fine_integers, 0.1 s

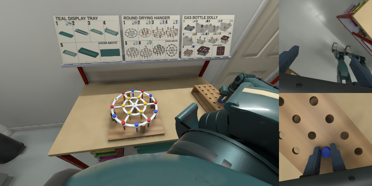R 105 -808 926, 10 -19 -98, -87 -49 1, 21. L 406 398 1162, 0 0 -100, 0 -100 0, 110. Base. Head -37 42. Camera 96 -51 1413, 59 -45 -67, -61 -79 0
10513,-80798,92599,26004,-15263,2726,2125,40569,39808,116187,-31414,-21,-9,11000,0,0,0,-6529,7279

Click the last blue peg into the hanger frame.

10519,-80796,92694,26014,-15272,2737,46,40577,39806,116181,-31414,-21,-7,11000,0,-4,2,-6519,7281
